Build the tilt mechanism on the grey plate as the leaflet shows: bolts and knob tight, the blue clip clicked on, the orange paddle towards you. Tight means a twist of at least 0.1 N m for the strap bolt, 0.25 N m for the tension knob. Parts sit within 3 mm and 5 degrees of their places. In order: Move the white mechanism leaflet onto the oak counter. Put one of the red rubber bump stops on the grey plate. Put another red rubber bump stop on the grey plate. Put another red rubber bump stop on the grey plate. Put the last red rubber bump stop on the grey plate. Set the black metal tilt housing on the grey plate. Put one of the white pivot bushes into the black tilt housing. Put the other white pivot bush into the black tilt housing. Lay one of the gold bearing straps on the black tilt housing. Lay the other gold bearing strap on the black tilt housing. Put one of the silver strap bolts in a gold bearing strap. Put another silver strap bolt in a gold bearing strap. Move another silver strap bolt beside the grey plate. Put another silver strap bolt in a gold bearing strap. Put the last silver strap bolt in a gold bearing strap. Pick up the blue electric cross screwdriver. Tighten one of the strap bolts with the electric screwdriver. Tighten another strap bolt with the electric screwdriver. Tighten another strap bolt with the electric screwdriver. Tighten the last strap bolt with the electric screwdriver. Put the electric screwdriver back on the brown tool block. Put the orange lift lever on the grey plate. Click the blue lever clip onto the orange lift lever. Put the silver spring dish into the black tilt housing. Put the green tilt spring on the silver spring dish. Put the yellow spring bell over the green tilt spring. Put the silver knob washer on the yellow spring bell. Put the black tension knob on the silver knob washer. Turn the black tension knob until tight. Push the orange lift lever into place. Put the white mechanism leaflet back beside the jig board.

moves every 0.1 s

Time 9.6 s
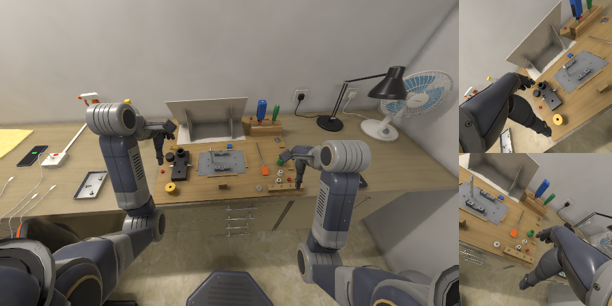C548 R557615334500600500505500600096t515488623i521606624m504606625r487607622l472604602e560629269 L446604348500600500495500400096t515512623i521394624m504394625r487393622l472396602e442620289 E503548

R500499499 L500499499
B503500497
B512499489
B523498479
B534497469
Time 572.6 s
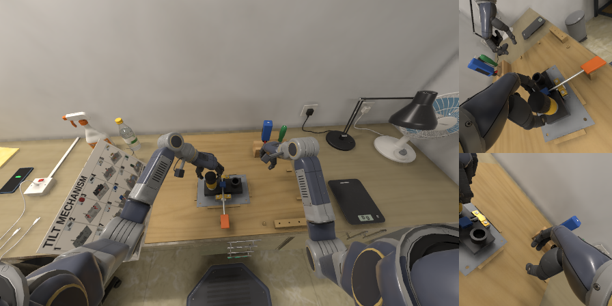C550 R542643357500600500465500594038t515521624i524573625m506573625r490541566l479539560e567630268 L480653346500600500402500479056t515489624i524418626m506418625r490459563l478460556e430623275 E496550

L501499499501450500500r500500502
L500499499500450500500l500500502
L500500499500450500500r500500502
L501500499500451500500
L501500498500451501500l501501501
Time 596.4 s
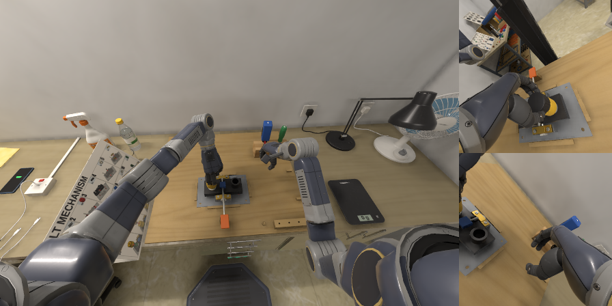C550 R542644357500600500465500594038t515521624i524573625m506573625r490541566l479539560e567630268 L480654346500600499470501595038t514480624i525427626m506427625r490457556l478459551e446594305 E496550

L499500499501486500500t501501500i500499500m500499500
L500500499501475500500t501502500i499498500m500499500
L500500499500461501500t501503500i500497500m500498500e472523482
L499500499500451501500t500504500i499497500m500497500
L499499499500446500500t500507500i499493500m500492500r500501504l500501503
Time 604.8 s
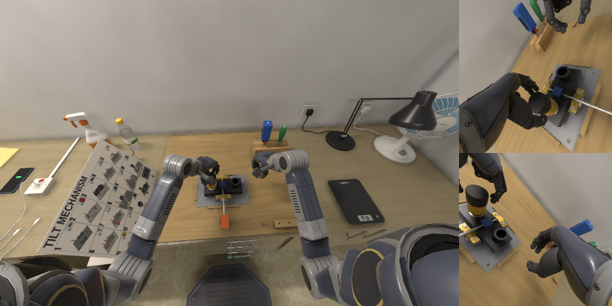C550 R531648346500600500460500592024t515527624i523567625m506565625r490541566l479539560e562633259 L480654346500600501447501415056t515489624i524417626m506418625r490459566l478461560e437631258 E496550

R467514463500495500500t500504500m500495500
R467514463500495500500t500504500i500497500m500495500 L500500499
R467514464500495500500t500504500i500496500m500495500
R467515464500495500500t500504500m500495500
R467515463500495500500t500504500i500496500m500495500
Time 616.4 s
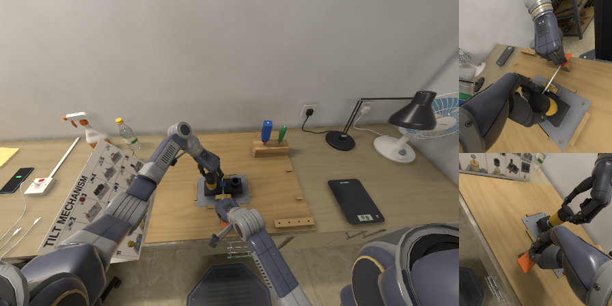C550 R496670308499600501444499583000t516545624i523553625m506549625r490543556l478542551e549629219 L480654346500600500408500540042t515482625i524426626m506424626r490460566l479461560e431611291 E496550

Lt501478495i499511498m500513497r500500497l500500497
Lt502472492i498515496m500516495l501500497
L500500499500502500500i498515496r500500497
L500499499500508500500t502476494r500500497l501499498
L500499499500515500500t502475494i499515497l501500498
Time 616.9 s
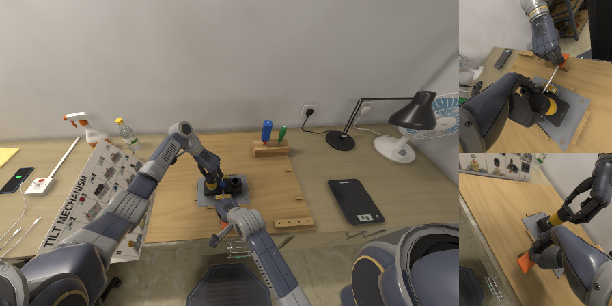C550 R496670308499600501444499583000t516545624i523553625m506549625r490543556l478542551e549629219 L480654346500600500412501547038t516480624i524427625m506426625r490460561l479460556e432610292 E496550

L500499499500518500500t503472492i499517496m500516495r500500497l500500498
L499499499500518500500t502472492l500500498
L499499499500518500500r500499497l500500498
L499499499500519500500l500499498
L499499499500519500500
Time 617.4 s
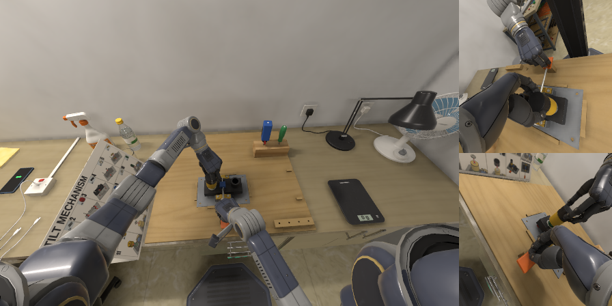C550 R495670308499600501444499583000t516545624i523553625m506549625r490543556l478542551e549629219 L480654346501600500433501574038t516480624i524427625m506426625r490459558l479460553e436603299 E496550

L499499499500519500500
L499499499500519500500r500499499l500499499
L498499499500519501500
L498499499500519501500
L498499499500517500500t500472492r499499499
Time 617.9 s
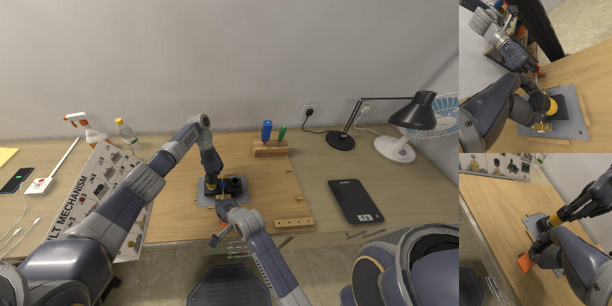C550 R495670308499600501444499583000t516545624i523553625m506549625r490543556l478542551e548628219 L480654346500600500461500592038t518480624i524427625m505427625r490458557l478459551e443597304 E496550

L498499499500510500500
hold
hold
L499500499500500500500t498472492m501514496
hold
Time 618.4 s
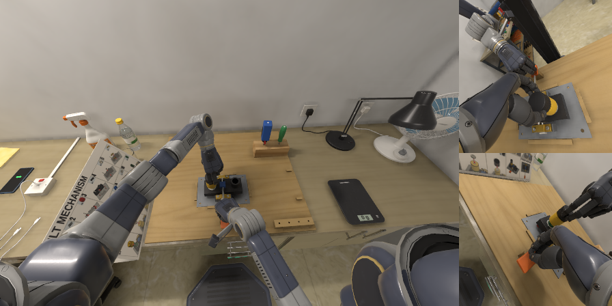C550 R495670308499600501444499583000t516545624i523553625m506549625r490543556l478542551e548628219 L481654346501600500465501594038t518480624i524427625m506427625r489458556l478459551e445595305 E496550

hold
hold
L500500499500500500500
hold
hold
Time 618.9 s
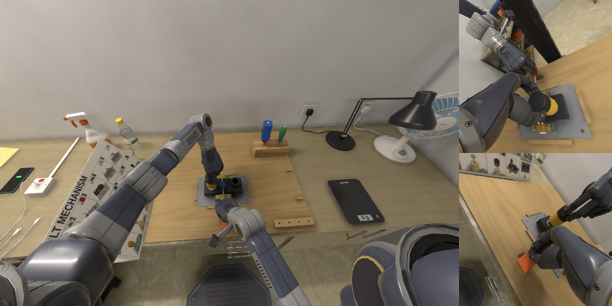C550 R495670308499600501444499583000t516545624i523553625m506549625r490543556l478542551e549628219 L481654347501600500464501593038t518480624i525427625m506427626r489458556l478459551e445596305 E496550

Lt497472491
Lt497474493i498515497m500513496
Lt498488498i499507499m500506499
Lt501500500i500499500m500499500
Lt500502500i500498500m500498500
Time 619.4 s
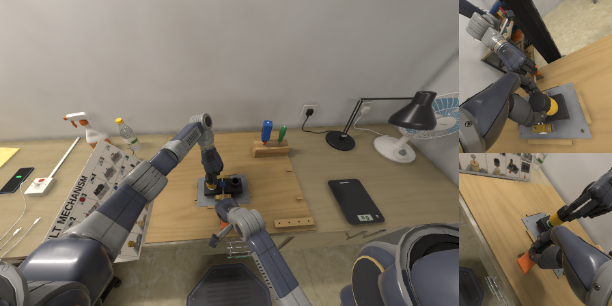C550 R496670308499600501444499583000t516545624i523553625m506549625r490543556l478542551e549629219 L481654347501600500465501594041t518482625i525426626m506426626r489458556l478459551e445596305 E496550

Lt500503500i500497500m500497500
Lt500503500i500496500m500496500
Lt499507500i500493500m500492500r500502502l500501502
L500499499t498505500m500494500r500502506l500501503
Li499497500
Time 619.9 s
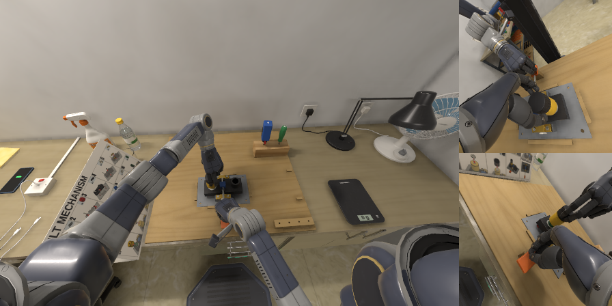C550 R496670308499600501444499583000t516545624i523553625m506549625r490543556l478542551e549629219 L481654346501600500465501594055t516488625i524418626m506417626r490460560l478460554e445595305 E496550

Ll501502503
Lr500500502l501502503
Lm500501500r501500502l501501503
hold
Lr500500502l501500502
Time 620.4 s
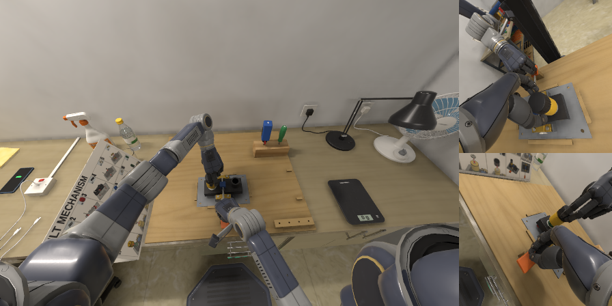C550 R496670308499600501444499583000t516545624i523553625m506549625r490543556l478542551e549628219 L481654346501600500465501594056t516489625i524418626m506418626r490460564l479461558e445596305 E496550

Lr500500502l500500502
hold
Lr500500501
hold
Lt499500500
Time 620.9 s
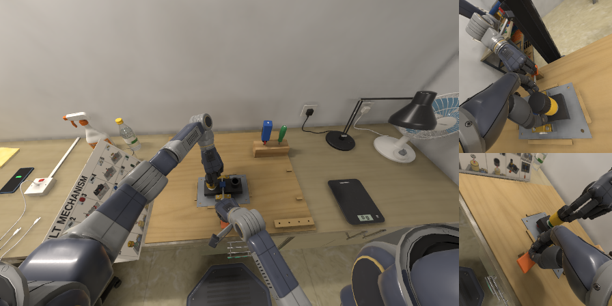C550 R496670308499600501444499583000t516547623i523552625m506548624r490543556l478542551e549628219 L481654346501600500465501594056t516489625i524418626m506418626r490460566l478461559e445596305 E496550

L500500499500499500500
L499499499500492501500
L498499499500482501500
L498500499500470500500
L499500499500462500500
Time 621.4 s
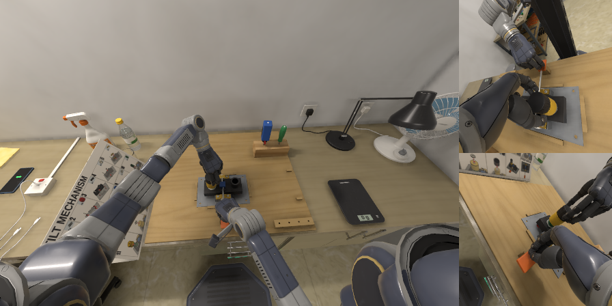C550 R496670308499600501444499583000t516547623i523552625m506548624r490543556l478542551e548628219 L480654346500600500436500577056t515489624i524418626m506418626r490460566l479461559e439601301 E496550

Ri499496499 L499500499500458500500
L500499499500460500500
L500499499500475499500
L500500499500491500500
hold
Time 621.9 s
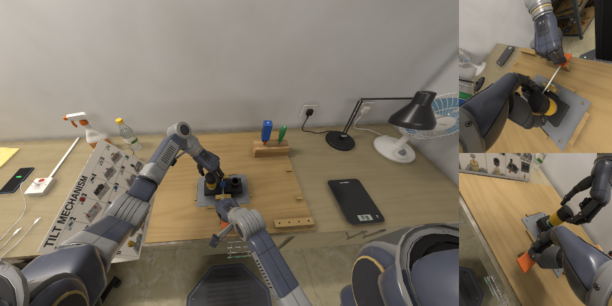C550 R496670308499600501444499583000t516547623i523552625m506548624r490543556l478542551e549628219 L480654347500600500408500539056t515489624i524418626m506418626r490460566l479461559e432612290 E496550

L501500500
Lt500496500i500504500m500505500
Lt500495500i500505500
Lt500495500i500505500m500506500
Lt500496500i500505500m500506500
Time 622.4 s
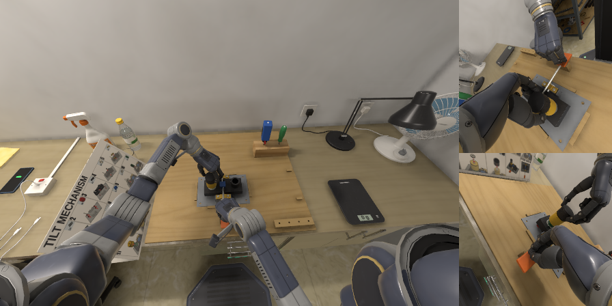C550 R496670308499600501444499583000t516547623i523552625m506548624r490543556l478542551e549628219 L480654347500600500408500540046t515484625i524423626m506423626r490460566l479461559e432612290 E496550

Lt500496500i500506500m500501500
Lt500496500i500506500m500500499
Lt500496500i500501500
Lt500495499i500504499m500505499
Lt501484497i499510498m500511498r500500498l500499498
Lt502475493i498516496m500516496r500500497l501500497
Lt502473492i498517496m500516495l501499497
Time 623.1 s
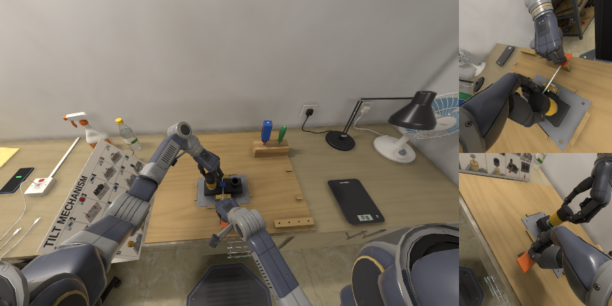C550 R496670308499600501444499583000t516547623i523552625m506548624r490543556l478542551e548628219 L480654347500600499408500540038t515480624i524427625m506426625r490460564l479461557e432612290 E496550

L499499499500502500500t502472492i498517496m500516495r500500497l501499498
L499499499500505500500r500500497l501500498
L499499499500506500500l500500498
L499499499500506500500r500500497l500500498
R500500499500500500500 L500500499500499500500
